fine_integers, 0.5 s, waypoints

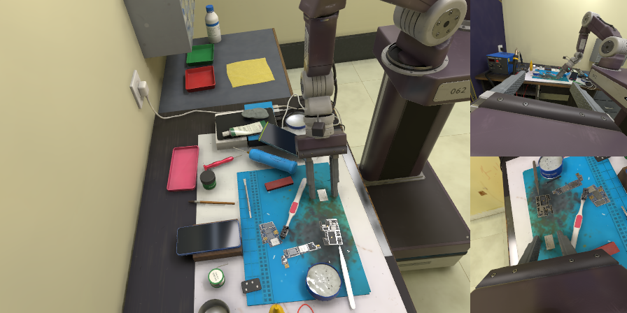R 283 -441 22, 56 0 -83, -1 -100 -1, 42. L 411 102 233, -3 -100 -7, -99 4 -11, 110. Camera 745 -611 699, -67 -4 -74, 6 99 -11
28252,-44084,2218,-30026,214,-9121,4202,41053,10199,23261,11799,-13575,12276,11000

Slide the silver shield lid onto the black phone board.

28254,-44072,2005,-30044,209,-9115,4202,41053,10204,23253,11790,-13575,12285,11000
